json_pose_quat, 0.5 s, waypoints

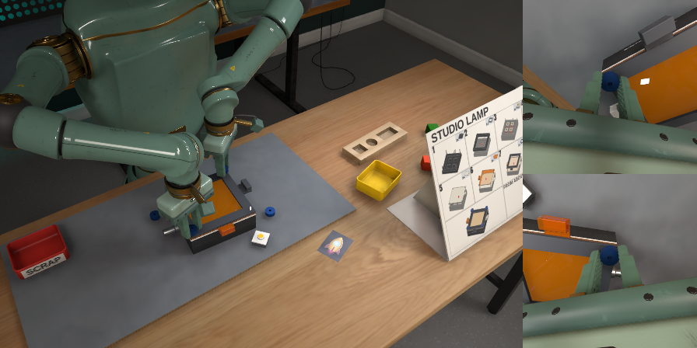R 534 -190 87, 0 0 -100, 19 -98 0, 24. L 422 -24 87, -1 -1 -100, 59 -81 0, 22. Base. Camera 1107 -466 828, -56 46 -69, 64 77 -1
{"right": {"position": [0.534, -0.190, 0.087], "rotation": [0.001, 0.995, 0.097, 0.000], "gripper": 0.024}, "left": {"position": [0.422, -0.024, 0.087], "rotation": [0.003, 0.951, 0.308, -0.005], "gripper": 0.022}, "base": [0.000, 0.000, 0.000]}

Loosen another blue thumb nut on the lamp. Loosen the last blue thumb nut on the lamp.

{"right": {"position": [0.534, -0.189, 0.087], "rotation": [0.001, 0.991, -0.137, -0.001], "gripper": 0.042}, "left": {"position": [0.423, -0.025, 0.088], "rotation": [0.003, 0.997, 0.079, -0.003], "gripper": 0.037}}
